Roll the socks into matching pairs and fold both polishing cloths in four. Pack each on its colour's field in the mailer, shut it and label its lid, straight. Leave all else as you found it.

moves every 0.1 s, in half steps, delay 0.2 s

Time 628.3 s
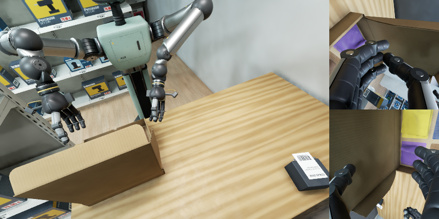C548 R404604320519585451470553579095t500443645i523556647m500555647r477556647e333552401 L474634353487554417492416447000t500506644i523498645m500493647r477499645e537558454

R499492504e504494497 L499498504e497496494
R499486504e504488497 Le497494492
R501480504e504482497 Le499494490
R501474504e504478497 L501502504e500494488
R502468502e504472497 Le500492488
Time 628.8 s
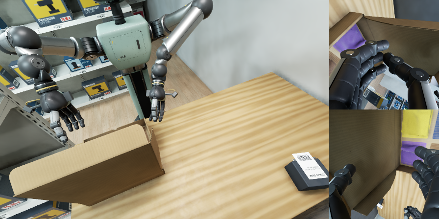C548 R404602320519585451470553579095t500443645i523556647m500555647r477556647e333550401 L474634353487554417492416447000t500506644i523498645m500493647r477499645e537557453

R502464502e504466497 Le500490486
R501462504e504464497 Le500490484
R499460504e504460497 Le500488484
R499458504e504460497 Le500488484
R501456504e506460497 Le498488484
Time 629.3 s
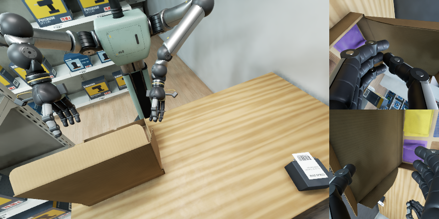C548 R404593320519585451470553579095t500443645i523556647m500555647r477556647e333543401 L474635353487554417492416447000t500506644i523498645m500493647r477499645e537554451

R501456504e506460497 Le498488486
R502458502e506460497 Le498488486
R502460502e504462497 Le498488486
R501462504e504464497 Le498490488
R499468504e504470497 L502498502e497492490
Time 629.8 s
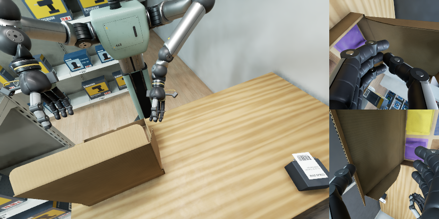C548 R404581320519585451470553579095t500443645i523556647m500555647r477556647e333529401 L474635353487554417492416447000t500506644i523498645m500493647r477499645e537548447

R499472504e504474497 Le497494492
R501476504e506478497 Le497494492
R501484504e506486497 L499496504
R502490502e506492497
hold
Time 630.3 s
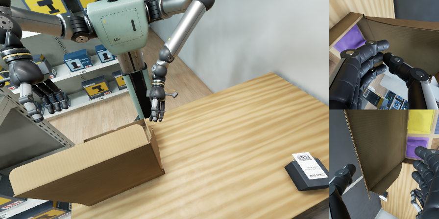C548 R404575320519585451470553580095t500443645i523556647m500555647r477556647e333523401 L474635353487554417492416447000t500506644i523498645m500493647r477499645e537546445

L502498502
hold
hold
R506498487
R514500468
R520502456
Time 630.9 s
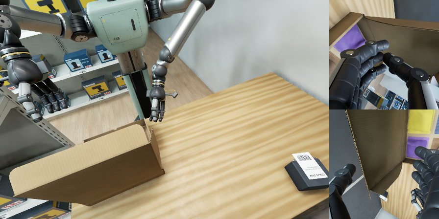C548 R404574318519585451470553579095t500443645i523556647m500555647r477556647e334522401 L474634353487554417492416447000t500506644i523498645m500493647r477499645e537546445

R520502452498500502500
R521502450
R522502452
R522504454
R520506454
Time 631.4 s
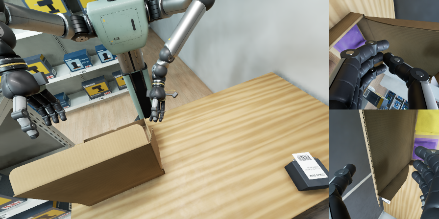C548 R409575306519585451469552579095t500443645i523556647m500555647r477556647e344522396 L474635353487554417492416447000t500506644i523498645m500493647r477499645e537546445

R520514456500500500500
R517522462502500502500
R515530466502500502500
R512538467502500500500
R512542471502500500500
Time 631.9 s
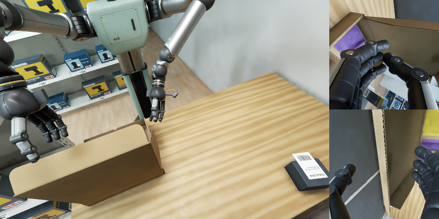C548 R415581292518586452469551580095t500443645i523556647m500555647r477556647e361526390 L474635353487554417492416447000t500506644i523498645m500493647r477499645e537546445

R511544475502500502500
R509542481502500502500
R508534487
R505518495500500500500
hold
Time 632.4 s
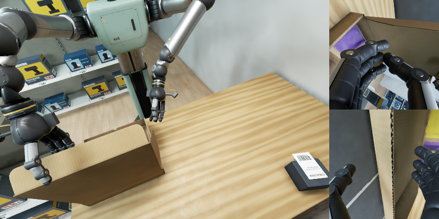C548 R417592285517587455468548581095t500443645i523556647m500555647r477556647e370532386 L474635353487554417492416447000t500506644i523498645m500493647r477499645e537546445

hold
hold
hold
hold
R499500504
R499502506
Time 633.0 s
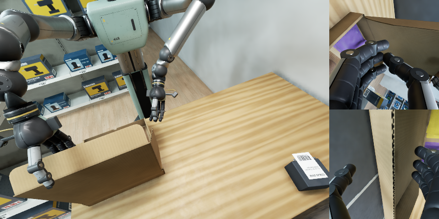C548 R417593284517587455468549581095t500443645i523556647m500555647r477556647e372534385 L474634353487554417492416447000t500506644i523498645m500493647r477499645e537546445

hold
R499498506
hold
hold
R501512504502500500500
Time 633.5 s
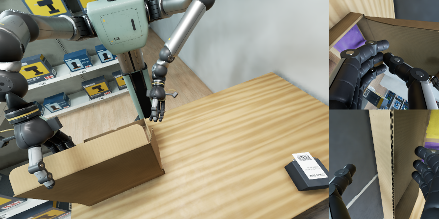C548 R417594285517587455468548581095t500443645i523556647m500555647r477556647e371534385 L474634353487554417492416447000t500506644i523498645m500493647r477499645e537546445

R501528504
R501536506504500503500
R499538506504500503500
R496536512504500501500
R494534515506500501500
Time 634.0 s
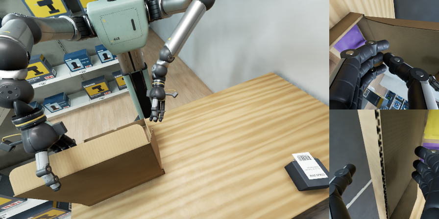C548 R418600285516589457467546582095t500443645i523556647m500555647r477556647e372536384 L474634353487554417492416447000t500506644i523498645m500493647r477499645e537546445

R491530519
R491524521504500503500
R489514525
R490502529
R490496531
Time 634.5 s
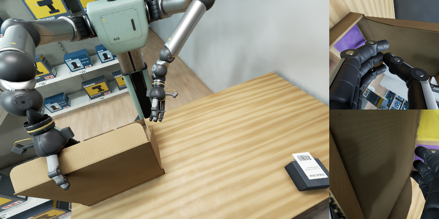C548 R416609288515591460467542584095t500443645i523556647m500555647r477556647e369540383 L474634353487554417492416447000t500506644i523498645m500493647r477499645e537546445

R490496533
R487496535e473488507
R487496535
R487494537
R487496539
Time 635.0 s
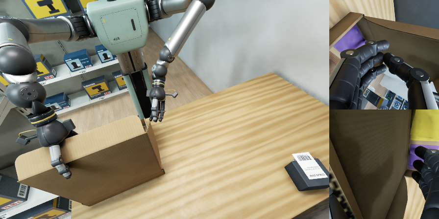C548 R413608297515591460467542584095t500443645i523556647m500555647r477556647e357536386 L474634353487554417492416447000t500506644i523498645m500493647r477499645e537546445

R487496541
R486500543
R484500544
R484502546
R484504546
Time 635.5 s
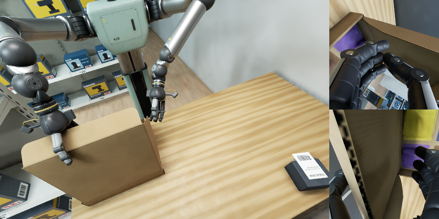C548 R409609307515591460467542584095t500443645i523556647m500555647r477556647e346535389 L474634353487554417492416447000t500506644i523498645m500493647r477499645e537546445

R484506546t500500499
R484506544
R484506542
R484508544
R484508544
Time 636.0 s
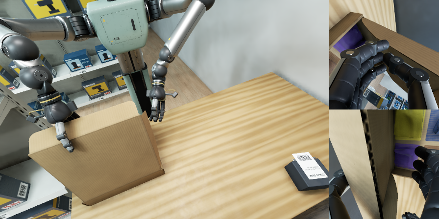C548 R404611318515591460467542584096t500442644i523556647m500555647r477556647e335536392 L474634353487554417492416447000t500506644i523498645m500493647r477499645e537546445

R484508542e474502513
R485510540t500501501
R487512539
R487514537t500502501
R488514533
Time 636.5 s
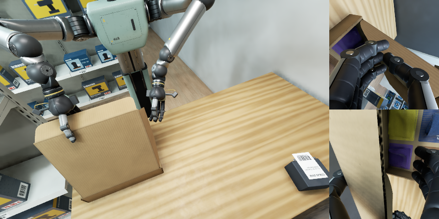C548 R400614329515591460467542584096t500442644i523556647m500555647r477556647e327538396 L474634353487554417492416447000t500506644i523498645m500493647r477499645e537546445

R488514533
R488512533
R490512529
R492512527t500503501
R493510525
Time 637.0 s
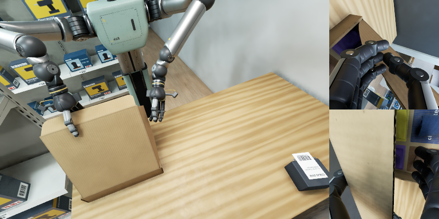C548 R397618337515591460467542584096t500442645i523556647m500555647r477556647e322541399 L474634353487554417492416447000t500506644i523498645m500493647r477499645e537546445

hold
R499500506
hold
hold
R498504512
R495508522
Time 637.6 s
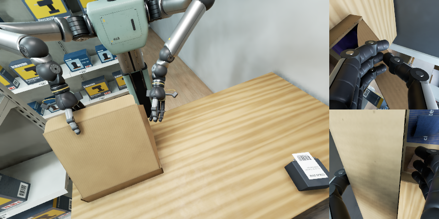C548 R396619340515591460467542584095t500443645i523556647m500555647r477556647e320542400 L474634353487554417492416447000t500506644i523498645m500493647r477499645e537546445

R493514525t500502500
R490516527
R490518527t500503500
R492520527e491504505
R493522525
